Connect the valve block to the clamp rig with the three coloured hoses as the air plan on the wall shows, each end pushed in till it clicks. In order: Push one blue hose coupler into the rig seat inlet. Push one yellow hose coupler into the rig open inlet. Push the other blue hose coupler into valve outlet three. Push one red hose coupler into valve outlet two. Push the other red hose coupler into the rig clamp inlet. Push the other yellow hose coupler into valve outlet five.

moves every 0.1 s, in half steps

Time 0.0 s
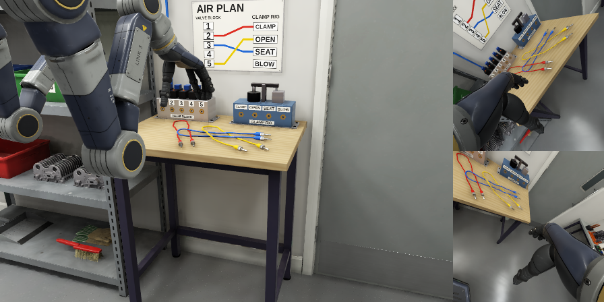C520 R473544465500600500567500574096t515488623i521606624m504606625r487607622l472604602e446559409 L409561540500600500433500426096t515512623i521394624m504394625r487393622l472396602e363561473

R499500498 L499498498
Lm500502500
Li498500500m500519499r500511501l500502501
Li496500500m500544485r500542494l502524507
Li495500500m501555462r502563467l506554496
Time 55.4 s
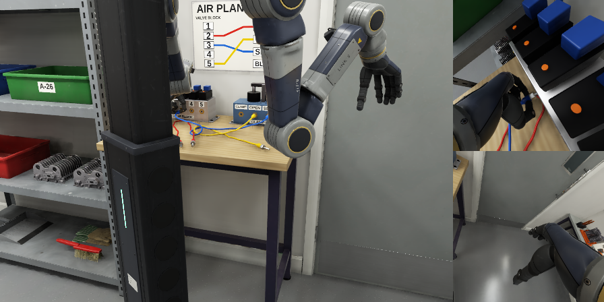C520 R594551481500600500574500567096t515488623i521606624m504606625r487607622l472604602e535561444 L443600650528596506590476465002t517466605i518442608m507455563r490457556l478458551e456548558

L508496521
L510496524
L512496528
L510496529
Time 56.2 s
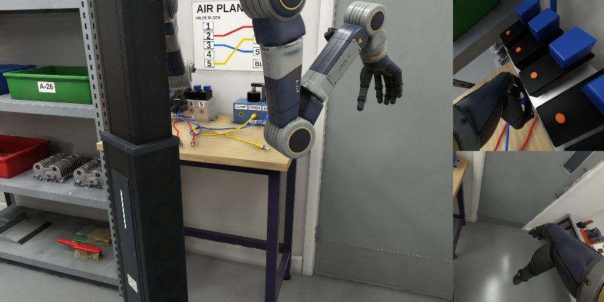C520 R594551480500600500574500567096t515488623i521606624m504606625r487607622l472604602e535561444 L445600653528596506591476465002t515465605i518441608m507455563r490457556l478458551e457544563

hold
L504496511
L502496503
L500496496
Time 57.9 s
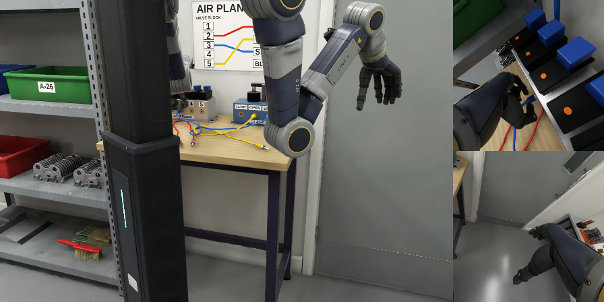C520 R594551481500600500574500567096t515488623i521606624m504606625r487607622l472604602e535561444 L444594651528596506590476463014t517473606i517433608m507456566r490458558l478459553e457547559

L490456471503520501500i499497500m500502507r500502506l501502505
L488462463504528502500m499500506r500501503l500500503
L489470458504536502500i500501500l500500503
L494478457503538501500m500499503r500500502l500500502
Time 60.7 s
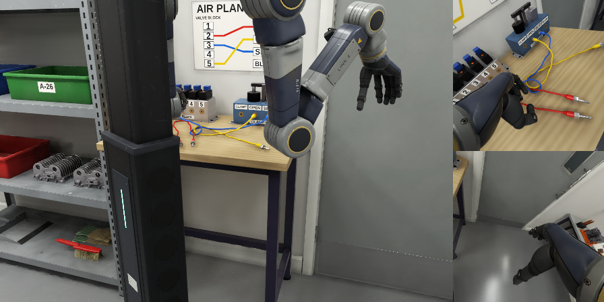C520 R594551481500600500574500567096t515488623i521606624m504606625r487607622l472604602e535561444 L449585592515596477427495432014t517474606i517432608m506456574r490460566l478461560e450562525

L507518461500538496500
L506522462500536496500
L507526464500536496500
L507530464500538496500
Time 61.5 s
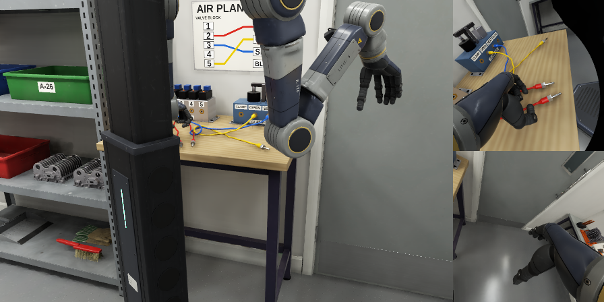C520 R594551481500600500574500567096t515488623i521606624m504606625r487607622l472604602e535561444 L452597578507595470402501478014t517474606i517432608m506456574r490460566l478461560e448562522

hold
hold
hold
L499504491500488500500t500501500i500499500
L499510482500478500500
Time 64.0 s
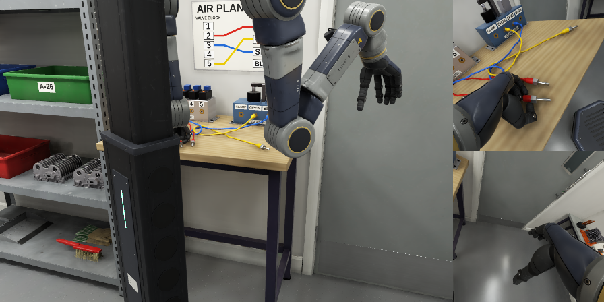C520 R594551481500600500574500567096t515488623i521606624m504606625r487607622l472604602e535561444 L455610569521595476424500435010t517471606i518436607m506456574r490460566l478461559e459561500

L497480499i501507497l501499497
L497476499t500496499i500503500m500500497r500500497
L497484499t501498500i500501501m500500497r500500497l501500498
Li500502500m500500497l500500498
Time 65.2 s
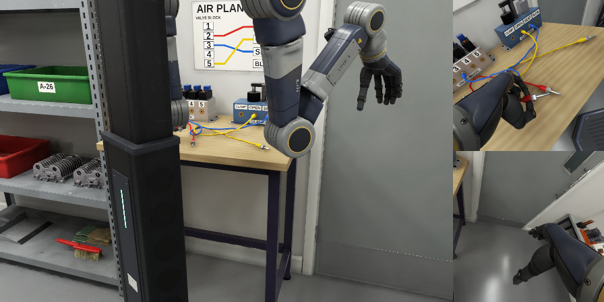C520 R594551481500600500574500567096t515488623i521606624m504606625r487607622l472604602e535561444 L452597575522595479437497422004t518467606i520441607m507455563r490459557l478459552e458562502

L479480543495464503500r500499499
L480490544495464503500
L481496543498462504500
L480500542495462503500t501488494i501512494r500499499
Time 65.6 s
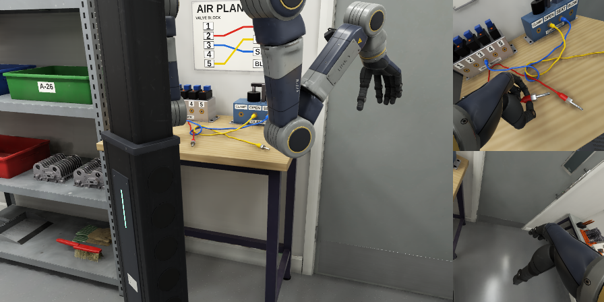C520 R594551481500600500574500567096t515488623i521606624m504606625r487607622l472604602e535561444 L448595585525595482462493408003t518467606i519441607m507455563r490458556l478458551e456562505

L479500543495464503500
L480502542495464503500t501489495i502510495
L481502539497462502500
L480500537497462502500
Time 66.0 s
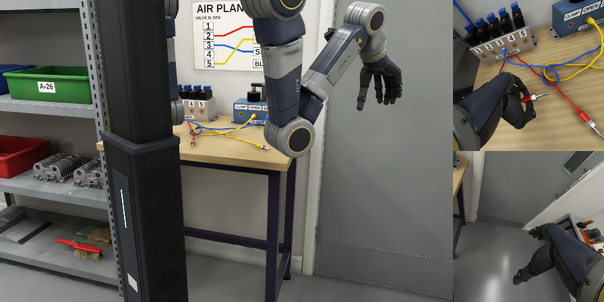C520 R594551481500600500574500567096t515488623i521606624m504606625r487607622l472604602e535561444 L443595595528595486490488401003t518467606i518441608m507455563r490457556l478458551e454562509

L480500537494464501500
L480500537494464501500
L480500537496462500500
L480500537496462500500
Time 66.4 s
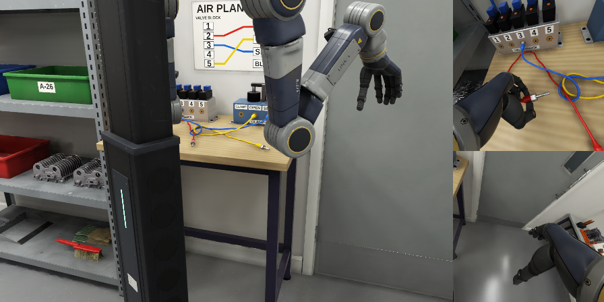C520 R594551481500600500574500567096t515488623i521606624m504606625r487607622l472604602e535561444 L439596604532594490518484403004t518467606i519441608m507455563r490457556l478458551e452563513

L480502537495462499500
L481502539495464499500
L483502538495464499500
L483500538495462499500
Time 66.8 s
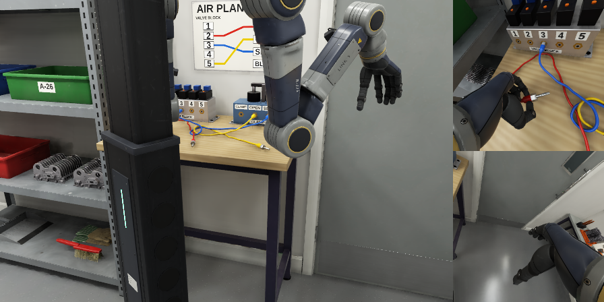C520 R594551481500600500574500567096t515488623i521606624m504606625r487607622l472604602e535561444 L435596613535594495544479413004t518467606i519441608m507455563r490457556l478458551e450562520

L483500538495462499500e482496533
L481500539495464499500
L480502537496462498500
L483502542497462495500
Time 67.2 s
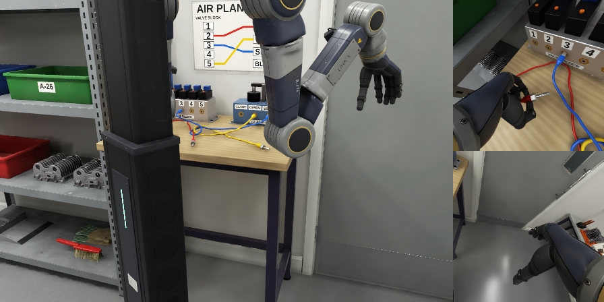C520 R594551481500600500574500567096t515488623i521606624m504606625r487607622l472604602e535561444 L431597622537593501567474430003t518467606i519441608m507455563r490457556l478458551e446561528

L483502547495464496500
L484502549495464496500
L487504549497462495500
L493504551498462497500
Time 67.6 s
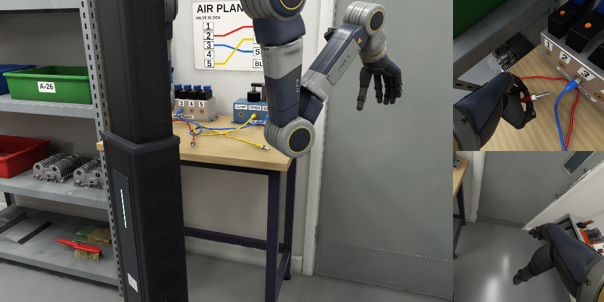C520 R594551481500600500574500567096t515488623i521606624m504606625r487607622l472604602e535561444 L428598633540591509582469453003t518467606i519441608m507455563r490457556l478458551e445557540

L499504554498466497500t501487493i502513493
L506504545498476497500t502484491i503515491
L510502533499484498500t501487493i502512493m500500499
L507500517
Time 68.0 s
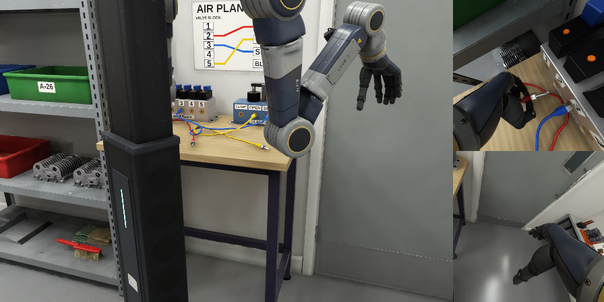C520 R594551481500600500574500567096t515488623i521606624m504606625r487607622l472604602e535561444 L429599644539591515589466470003t518467606i518442607m507455563r490457556l478458551e445552550

L502498503t501489495i502510495
hold
hold
hold
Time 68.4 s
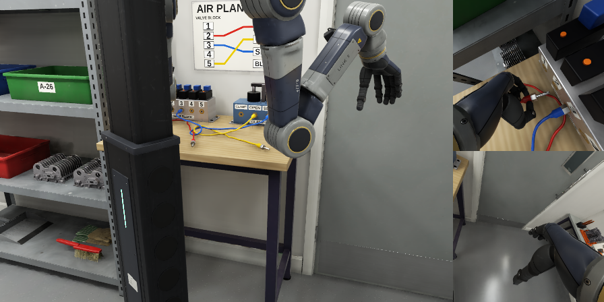C520 R594551481500600500574500567096t515488623i521606624m504606625r487607622l472604602e535561444 L429599645539591516590466471003t518467606i518441608m507455562r490457556l478458551e445552551

hold
L500498500498494501500
L503498505492486502500
L505498509489480504500
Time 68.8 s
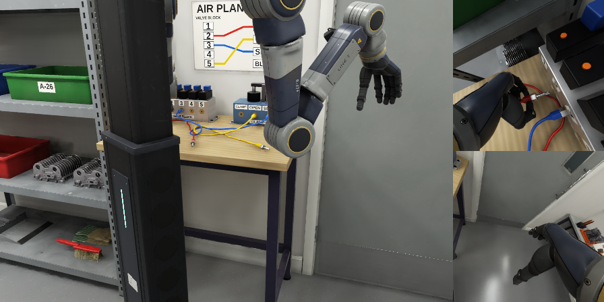C520 R594551481500600500574500567096t515488623i521606624m504606625r487607622l472604602e535561444 L430599646537592515592466479003t518467606i518441608m507455562r490457556l478458551e445551553

L505498509489478504500
L505498509489482502500
L502496508
L502496508498498501500
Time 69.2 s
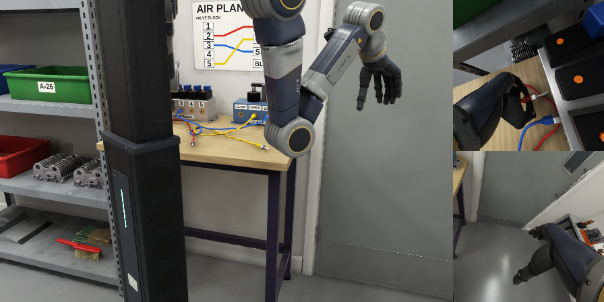C520 R594551481500600500574500567096t515488623i521606624m504606625r487607622l472604602e535561444 L431600648534593513594467491003t518467606i518441608m507455562r490457556l478458551e446546560

L504498507
L503498505
L501498506
L501496506
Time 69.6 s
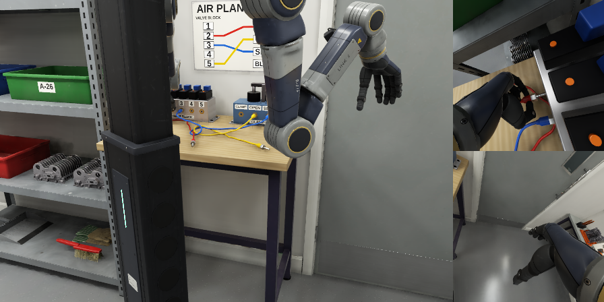C520 R594551481500600500574500567096t515488623i521606624m504606625r487607622l472604602e535561444 L431600650534593513594467491003t518467606i518441608m507455562r490457556l478458551e446544562

hold
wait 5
L500498496
hold
hold
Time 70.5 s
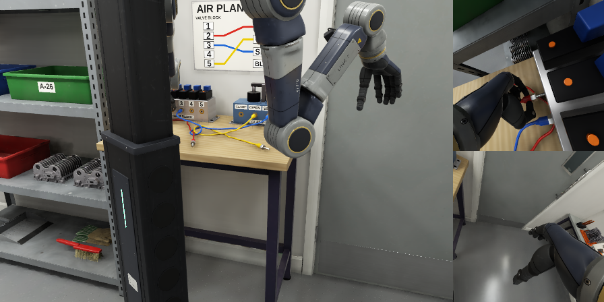C520 R594551481500600500574500567096t515488623i521606624m504606625r487607622l472604602e535561444 L431600650534593513594467491003t518467606i518441608m507455562r490457556l478458551e446544562

hold
L500498500
L502498508
L505498513
L506496515
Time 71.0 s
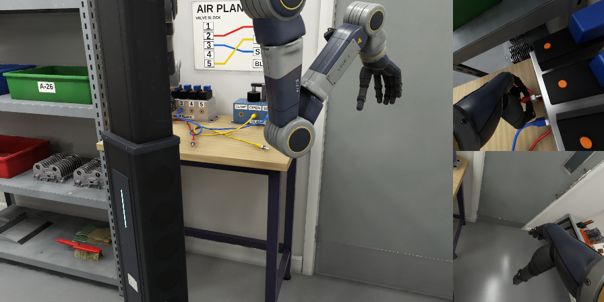C520 R594551481500600500574500567096t515488623i521606624m504606625r487607622l472604602e535561444 L432600652534593512594467491003t517467606i518441608m507455562r490457556l478458551e446543564

L507496519t502487493i503512493
L508498521t502485491i503515491
L509496520t503483490i502517489
L510494522t504482490i500518488
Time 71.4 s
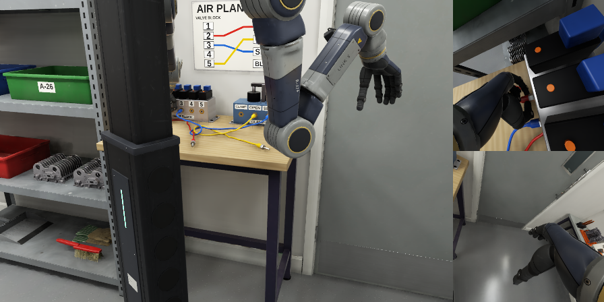C520 R594551481500600500574500567096t515488623i521606624m504606625r487607622l472604602e535561444 L433600655534593512594467491002t514465605i519441607m507455562r490457556l478458551e447539567

L510494524t506480488i503520486
L509494523t506479488i504521486
L507494517
L505494513
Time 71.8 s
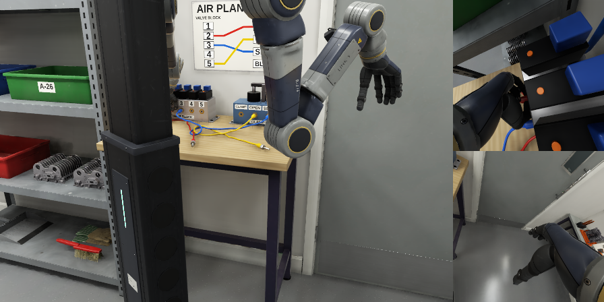C520 R594551481500600500574500567096t515488623i521606624m504606625r487607622l472604602e535561444 L433600657534593512594467491001t513465605i518441607m507455562r490457556l478458551e447536570

hold
hold
L505496509
L504496507
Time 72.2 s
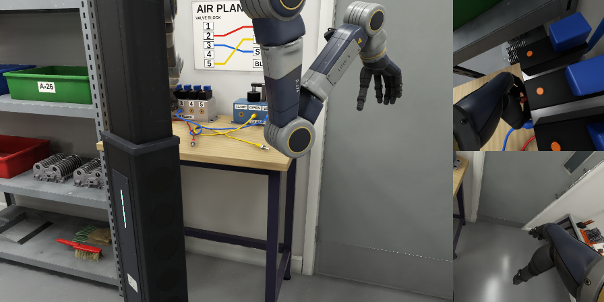C520 R594551481500600500574500567096t515488623i521606624m504606625r487607622l472604602e535561444 L433600657534593512594467491001t513464605i518441607m507455562r490457556l478458551e447536570

L503496501
L501496497
L499496494
L499496491
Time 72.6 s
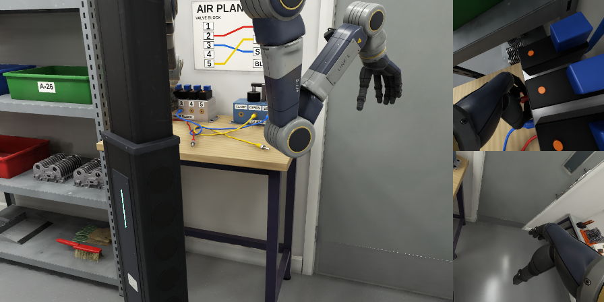C520 R594551481500600500574500567096t515488623i521606624m504606625r487607622l472604602e535561444 L433600657534593513594467491001t514465605i518441607m507455562r490457556l478458551e447538569

L499496491t506480488
Lt505484491i504517490
Lt505482489i504518488
Lt505480487i505520486
Lt505479487i505521485
L498496489
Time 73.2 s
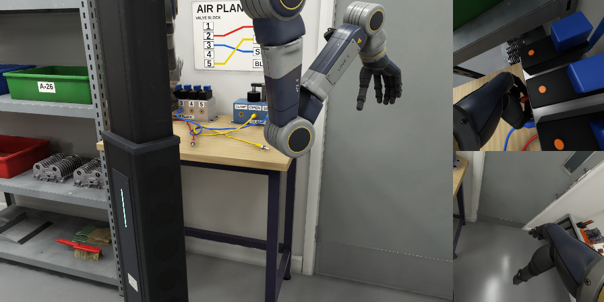C520 R594551481500600500574500567096t515488623i521606624m504606625r487607622l472604602e535561444 L433600657534593513594467490002t515465605i518441607m507455562r490457556l478458551e447538568

L497496488
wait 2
Lt504482490i504519488
Lt502492496i502509496
L498498492t500501500i500501500
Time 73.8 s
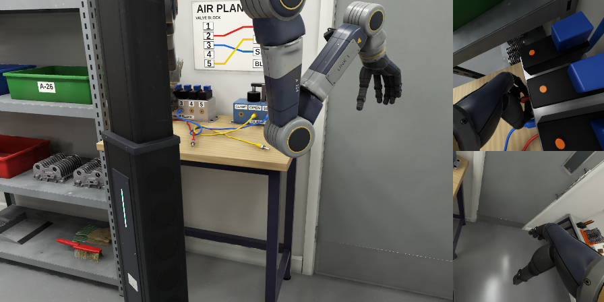C520 R594551481500600500574500567096t515488623i521606624m504606625r487607622l472604602e535561444 L433600657534593513594467490002t515465606i519441608m507455562r490457556l478458551e447539568

L498494492t500502500i500499500
L497478488t499503501i499497499
L496460486t499504500i499497499
L495454480503508501500t501506501i499494498m500501504r500501504l500501503
